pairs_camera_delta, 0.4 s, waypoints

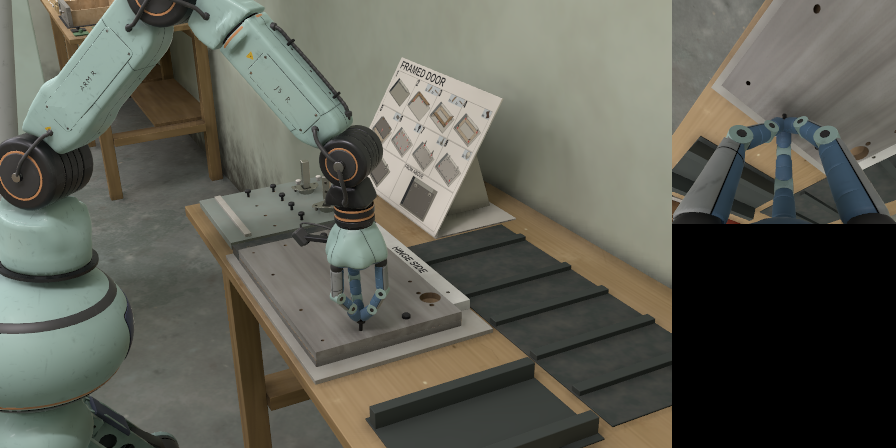R 36 133 1265, 6 91 41, 78 -29 55, 0, tips 0 -7 147, 6 3 147, -6 3 147. Base. Camera 699, -5 -91 -41

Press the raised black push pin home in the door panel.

position x=+1 y=+9 z=+4 thumb thumb_x=+0 thumb_y=+9 thumb_z=-4 index index_x=-11 index_y=-6 index_z=-6 middle middle_x=+11 middle_y=-7 middle_z=-7 | base forward=+0 left=+0 turn_left=+0.0
